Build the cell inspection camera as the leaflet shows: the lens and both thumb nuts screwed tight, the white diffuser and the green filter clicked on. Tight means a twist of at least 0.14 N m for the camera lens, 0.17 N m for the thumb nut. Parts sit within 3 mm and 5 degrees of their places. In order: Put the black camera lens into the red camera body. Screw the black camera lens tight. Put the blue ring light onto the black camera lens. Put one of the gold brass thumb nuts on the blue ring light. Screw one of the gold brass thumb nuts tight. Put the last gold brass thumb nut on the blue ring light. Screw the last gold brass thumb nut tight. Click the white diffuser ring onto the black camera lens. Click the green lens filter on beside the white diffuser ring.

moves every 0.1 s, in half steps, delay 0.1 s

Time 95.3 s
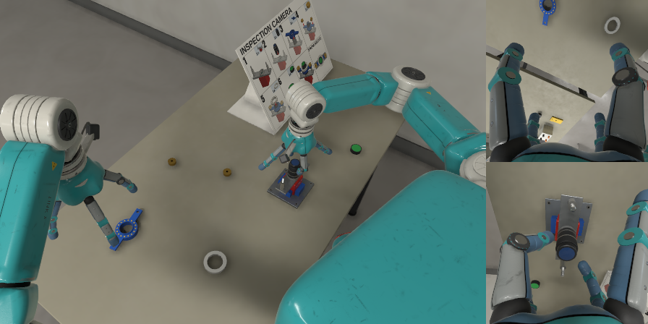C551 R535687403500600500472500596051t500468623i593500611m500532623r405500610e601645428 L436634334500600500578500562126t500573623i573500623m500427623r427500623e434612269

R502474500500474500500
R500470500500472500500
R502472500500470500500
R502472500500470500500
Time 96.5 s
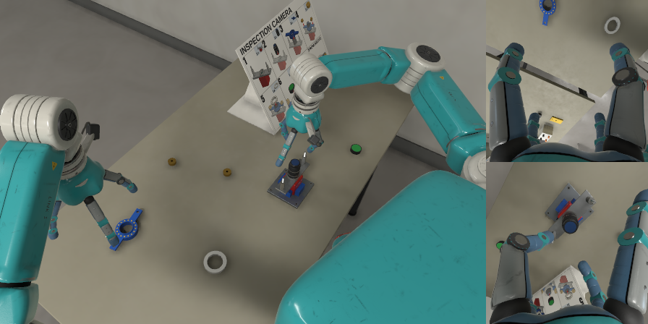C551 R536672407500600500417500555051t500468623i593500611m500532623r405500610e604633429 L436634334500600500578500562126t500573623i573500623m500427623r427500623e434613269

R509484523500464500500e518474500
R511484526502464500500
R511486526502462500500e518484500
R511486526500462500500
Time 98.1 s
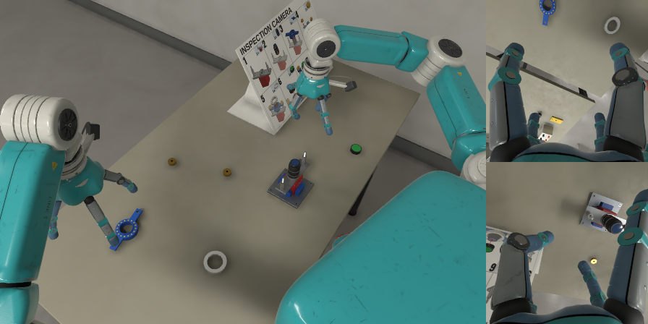C551 R543666429500600500414500449051t500468623i593500611m500532623r405500610e614630430 L436634334500600500578500562126t500573623i573500623m500427623r427500623e434613269

R508494519502464500500
R508494519502466500500
R508492517500466500500
R508492517500468500500
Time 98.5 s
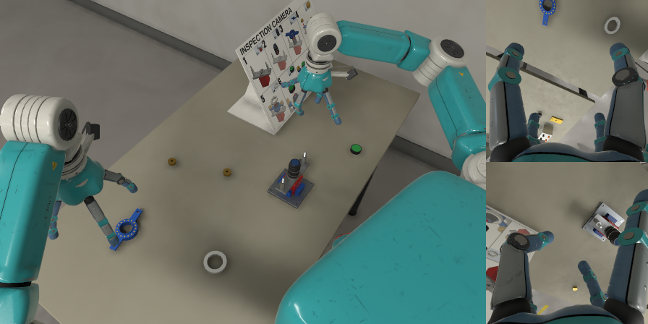C551 R545666433500600500431500428051t500468623i593500611m500532623r405500610e615630430 L436634334500600500578500562126t500573623i573500623m500427623r427500623e434613269

R506494515500468500500e506494501
R506496515500470500500 Le500496498
R506494513500470500500e504486499
R507496511500470500500e508478497
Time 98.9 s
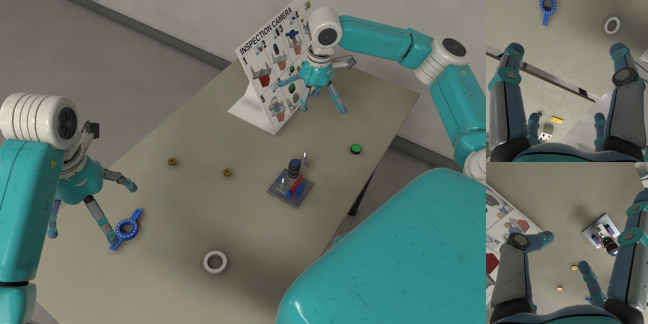C551 R546666437500600500449500414051t500468623i593500611m500532623r405500610e616629430 L436634333500600500578500562126t500573623i573500623m500427623r427500623e434612269

R504488513502472500500
R505496509500476500500
R501494504500484500500
hold
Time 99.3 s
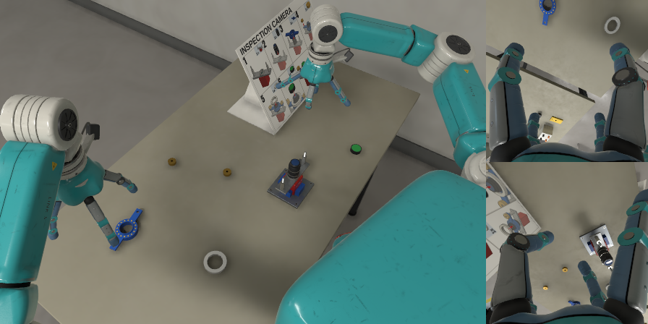C551 R547664440499600500467500406051t500468623i593500611m500532623r405500610e617627429 L436634334500600500578500562126t500573623i573500623m500427623r427500623e435612269

hold
R502496498
hold
B500500499
B500500497
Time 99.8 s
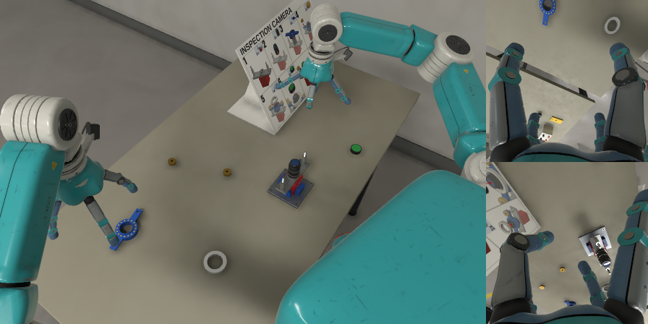C551 R547665440500600500468500405051t500468623i593500611m500532623r405500610e617627429 L436634334500600500578500562126t500573623i573500623m500427623r427500623e434612269

B500500494
B500500490
B500500488
B500499486
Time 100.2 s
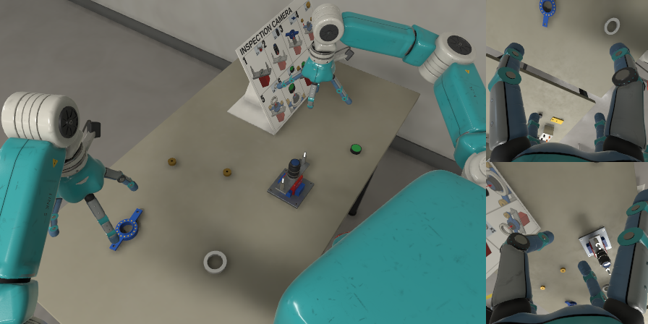C551 R549664440500600500467500406051t500468623i593500611m500532623r405500610e619627428 L436634336500600500579500561126t500573623i573500623m500427623r427500623e434612271

B500499484
B500498483
B500497482
B500497481
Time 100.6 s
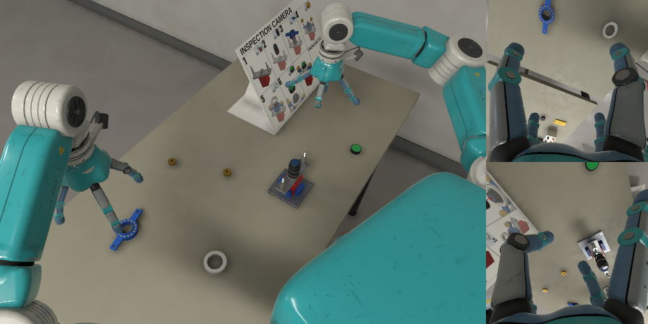C551 R555664440500600500463500407051t500468623i593500611m500532623r405500610e625627425 L438634341500600500582500557126t500573623i573500623m500427623r427500623e432612277

B500496480
B500495478
B500494477
B500493477
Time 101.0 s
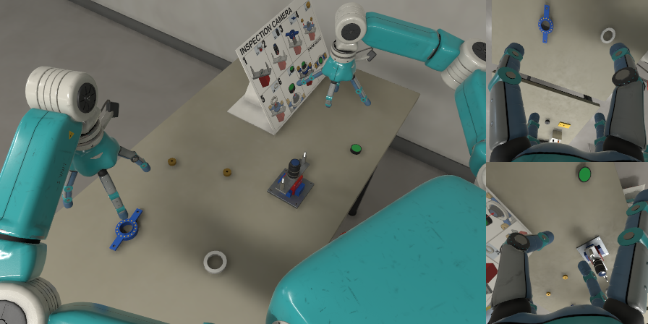C551 R563664441500600500457500410051t500468623i593500611m500532623r405500610e632627421 L440634349500600500585500552126t500573623i573500623m500427623r427500623e430612286

B500492476
R502496498 L502496498 B501491474
B501490473
B502489475
